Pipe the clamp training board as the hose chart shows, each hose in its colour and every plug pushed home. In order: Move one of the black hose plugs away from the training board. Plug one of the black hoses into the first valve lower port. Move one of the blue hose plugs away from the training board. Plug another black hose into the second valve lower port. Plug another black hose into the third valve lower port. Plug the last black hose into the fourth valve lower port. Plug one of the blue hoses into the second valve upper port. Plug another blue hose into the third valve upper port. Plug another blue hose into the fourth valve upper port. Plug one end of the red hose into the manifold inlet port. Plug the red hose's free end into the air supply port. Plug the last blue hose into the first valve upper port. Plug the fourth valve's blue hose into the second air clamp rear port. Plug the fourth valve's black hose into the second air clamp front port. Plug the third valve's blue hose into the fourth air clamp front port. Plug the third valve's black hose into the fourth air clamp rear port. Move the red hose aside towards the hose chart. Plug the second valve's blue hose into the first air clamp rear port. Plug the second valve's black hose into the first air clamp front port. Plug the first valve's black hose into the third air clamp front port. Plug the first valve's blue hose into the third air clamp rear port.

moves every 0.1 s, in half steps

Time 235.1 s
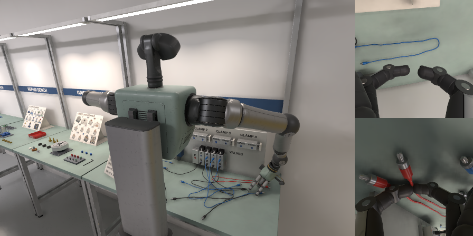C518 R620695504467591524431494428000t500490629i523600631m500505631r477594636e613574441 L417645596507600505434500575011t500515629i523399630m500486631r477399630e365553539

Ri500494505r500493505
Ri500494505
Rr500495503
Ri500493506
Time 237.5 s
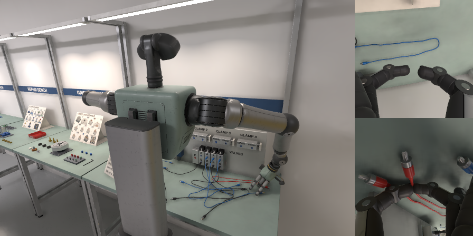C518 R620695504467591523431493428000t500491629i523597634m500505631r477577645e612574442 L417645596507600505434500575011t500515629i523399630m500486631r477399630e365553540

hold
hold
hold
hold
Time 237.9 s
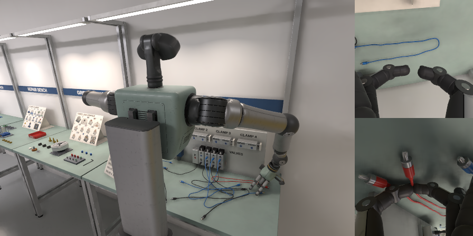C518 R620695504467591523431493428000t500491629i523597634m500505631r477577645e612574442 L417645596507600505434500575011t500515629i523399630m500486631r477399630e365553540

hold
hold
hold
hold
R499492498502498499500
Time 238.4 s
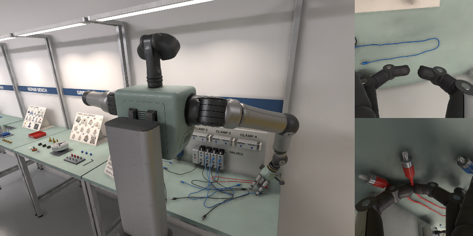C518 R620695504467591523431493428000t500491629i523597634m500505631r477577645e612574442 L417645596507600505434500575011t500515629i523399630m500486631r477399630e365553540

R497482495498496501500
R495470491495496503500
R493460488491494505500t500511493m500482487
R491456484489492506500t500508495i500498501m500487491r500499501
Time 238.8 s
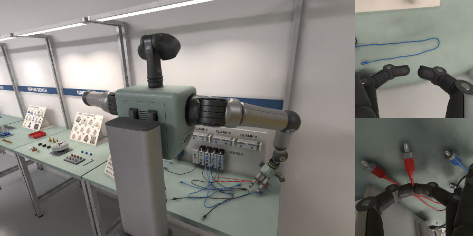C518 R619689502464591518434488426000t500491629i523589640m500505631r477577645e614569442 L417645596507600505434500575011t500515629i523399630m500486631r477399630e365553539

R490456485488492507500t500507496m500489493r500500501
R492464489489494506500t500508495m500487491
R495474491493494504500t500509494i500498501m500485489
R497486495i500497502m500486490
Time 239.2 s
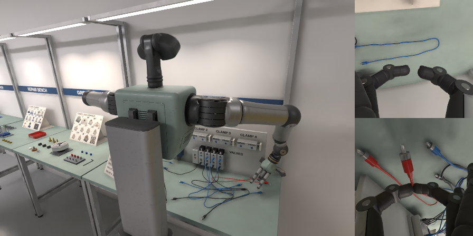C518 R617682499460591509438480424000t500491629i523587641m500505632r477577646e614564444 L417645596507600505434500575011t500515629i523399630m500486631r477399630e365553539

Rt500506496i500496502m500489493
hold
Ri500499500
Ri500498501
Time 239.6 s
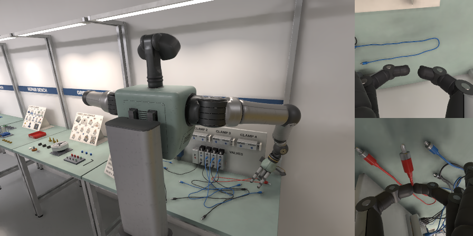C518 R617681499459591509439480424000t500490629i523583643m500505632r477577646e614564444 L417645596507600505434500575011t500515629i523399630m500486631r477399630e365553539

Ri500497501
R496494493500498500500
R491484487500496500500i500497501
R483470477500492500500i500497501e509484479
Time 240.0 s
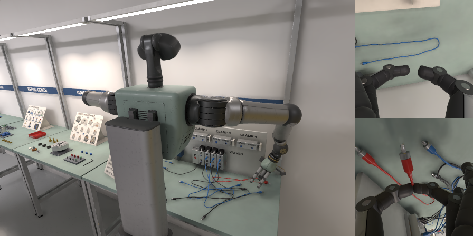C518 R616680498459591508440480423000t500490629i523580644m500505632r477577646e615563443 L417645596507600505434500575011t500515629i523399630m500486631r477399630e365553539

R478460469498486501500e507482471
R475450461499482498500e512478464
R470444457499482498500t500507496m500488492r500501499e509464459
R466440455499480498500m500489493e509464459
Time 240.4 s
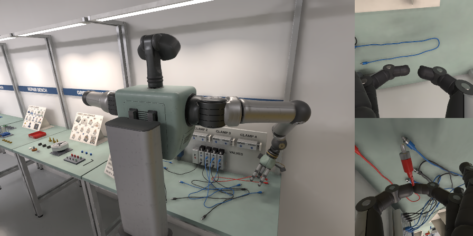C518 R611670491459591503449480416000t500490629i523578645m500505632r477577646e617557433 L417645596507600505434500575011t500515629i523399630m500486631r477399630e365553539

R464442451497478499500t500508495m500487491e503468460
R461450449497476499500t500509494m500485490e505476463
R458458448497474499500t500510493m500484488e500490462
R457470446497474499500t500509494m500485489r500499500
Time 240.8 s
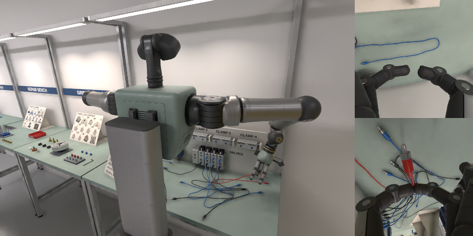C518 R602659480461592495465480409000t500491629i523578645m500505632r477578645e618552422 L417645596507600505434500575011t500515629i523399630m500486631r477399630e365553539

R456482444498472501500t500510493m500484488
R454494445500472500500t500507496i500499501m500489493r500499501
R452506444499472498500
R453514446499472498500
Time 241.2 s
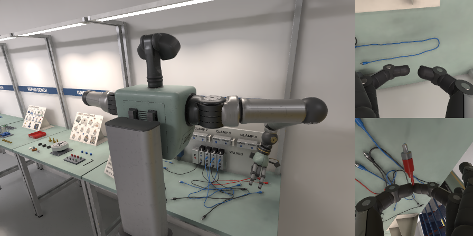C518 R592658468464592486484480403000t500490629i523577645m500505632r477577645e618551416 L417645596507600505434500575011t500515629i523399630m500486631r477399630e365553540

R453522448500472500500
R459528449500474500500
R460532451499472498500i500501499r500501499
R465538457499472498500
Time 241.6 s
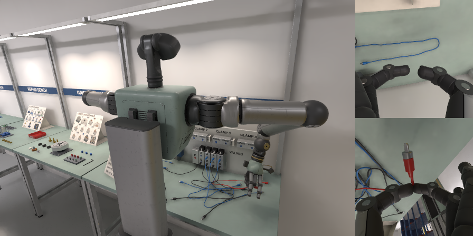C518 R583664457469593479505479402000t500490629i523577646m500505632r477577646e618554414 L417645596507600505434500575011t500515629i523399630m500486631r477399630e365553540

R472546461500472500500
R486556471500472500500e499534519
R502566483502474499500e496546527
R515572494500476500500m500488492
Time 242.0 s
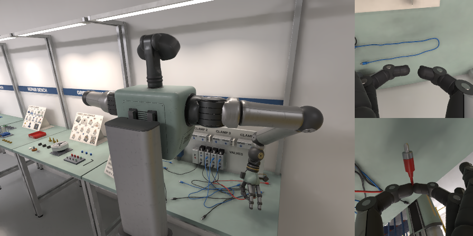C518 R580676451475593473525479405000t500490629i523578645m500505632r477578645e617561419 L417645596507600505434500575011t500515629i523399630m500486631r477399630e365553540

R527572504500478500500
R533564507502480499500t500508495m500486491
R536554508502484499500t500510494m500485489
R533544507502488499500t500511493m500483488
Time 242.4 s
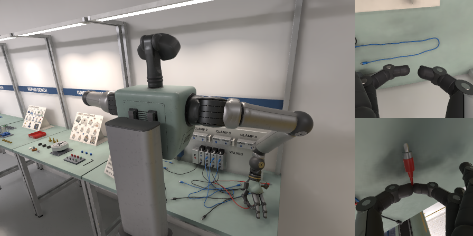C518 R587691452479593469539479410000t500490629i523578645m500505632r477578645e616568429 L417645596507600505434500575011t500515629i523399630m500486631r477399630e365553540

R528532505500492500500t500512492m500481486
R518518504502494499500t500510493i500502499m500483488r500502499
Rt500504496i500511494m500493493r500511495
Rt500497499i500514493m500504498r500518490
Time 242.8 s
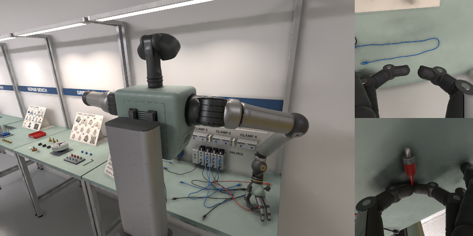C518 R591695453481593469543479412000t500491629i523581643m500505632r477581644e615570432 L417645596507600505434500575011t500515629i523399630m500486631r477399630e365553539

R501500497t500494500i500518489m500508499r500517489
Rt500494500i500513491m500508499r500513491
Ri500511491r500510492
Rt500496501m500502500r500506495
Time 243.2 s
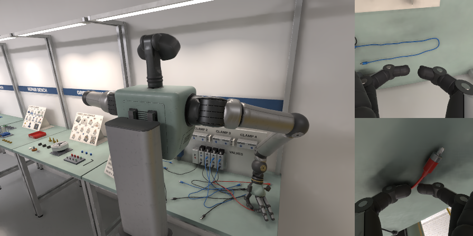C518 R592696453481593469543479412009t500486628i523599632m500513630r477600631e615570432 L417645596507600505434500575011t500515629i523399630m500486631r477399630e365553539

Ri500504497
R499490498t500497501
R499474498t500497502
R499460498t500500501
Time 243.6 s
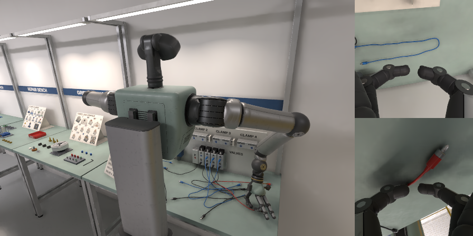C518 R591693453481593469543479412012t500483629i523603629m500513630r477603629e616569430 L417645596507600505434500575011t500515629i523399630m500486631r477399630e365553539

R502450499t500501500
R501458497
R501480497
hold
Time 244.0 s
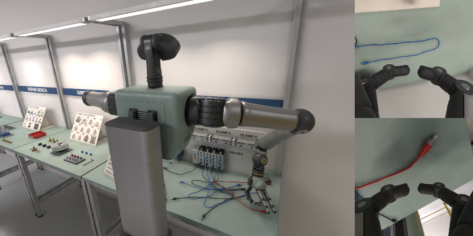C518 R591685453481593469543480412012t500484629i523603629m500513630r477603629e617565427 L417645596507600505434500575011t500515629i523399630m500486631r477399630e365553539

hold
hold
hold
R498498496
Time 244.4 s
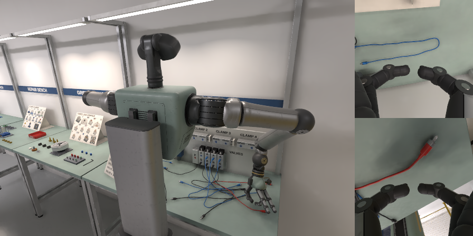C518 R592685453481593469543479412012t500484629i523603629m500513630r477603629e617565427 L417645596507600505434500575011t500515629i523399630m500486631r477399630e365553540

hold
R501494497
R502484499
R500470500
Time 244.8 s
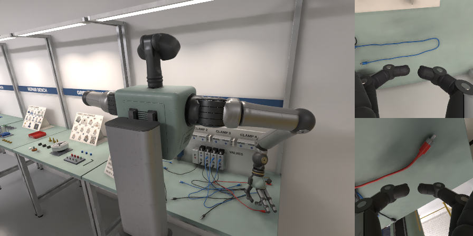C518 R592684453481593469543479412012t500484629i523603629m500513630r477603629e617564426 L417645596507600505434500575011t500515629i523399630m500486631r477399630e365553539

R499454498500502500500e504474486
R501444497500508500500
R501448497500522500500
R502462495500532500500
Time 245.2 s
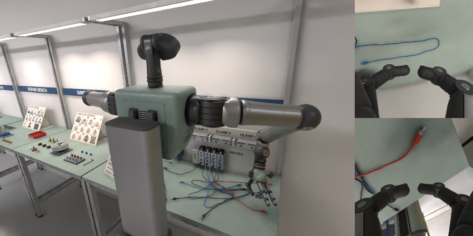C518 R592673453479593471536480409012t500484629i523603629m500513630r477603629e618559420 L417645596507600505434500575011t500515629i523399630m500486631r477399630e365553539

R502476495502534499500
R502486495502536499500
R503492496503536501500
R501496497503536501500
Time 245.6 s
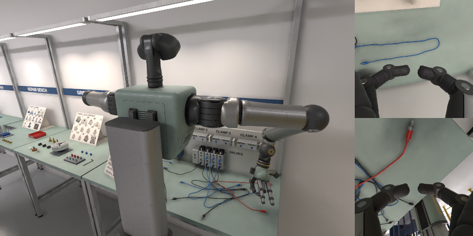C518 R592669453472594479510481402012t500484629i523603629m500513630r477603629e617557410 L417645596507600505434500575011t500515629i523399630m500486631r477399630e365553540

R501498497502536499500
R502498495501536497500
R503498496502536499500
R503500496502536499500
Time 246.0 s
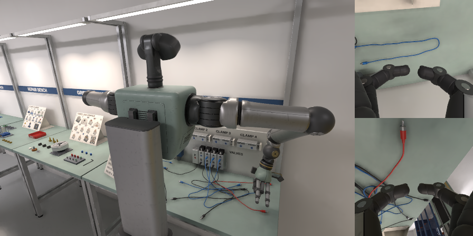C518 R592669453468594488482482403012t500484629i523603629m500513630r477603629e616557403 L417645596507600505434500575011t500515629i523399630m500486631r477399630e365553540

R501500497504538498500
R500500496503538496500
R500500496501536497500
R501502497502536499500
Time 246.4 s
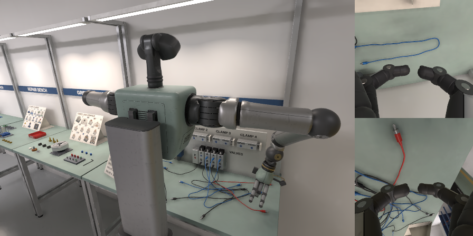C518 R593669452468595498456483412012t500484629i523603629m500513630r477603629e614556395 L417645596507600505434500575011t500515629i523399630m500486631r477399630e365553540

R503502496502536499500
R501502497501536497500
R501500497501536497500
R501500497502536499500
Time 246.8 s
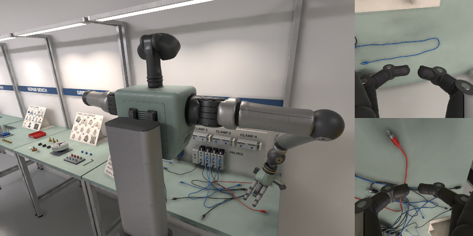C518 R593670453470595507433485428012t500484629i523603629m500513630r477603629e611555389 L417645596507600505434500575011t500515629i523399630m500486631r477399630e365553540

R501500497501536497500
R501500497501536497500
R499500498502538499500
R500500496502538499500
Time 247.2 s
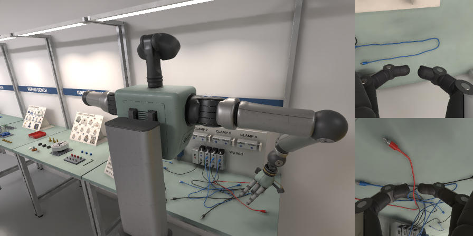C518 R594670453475595516415486450012t500484629i523603629m500513630r477603629e609554384 L417645596507600505434500575011t500515629i523399630m500486631r477399630e365553540

R499500498499536498500
R501500497499536498500
R499500498501536497500e488500482
R499500498501536497500
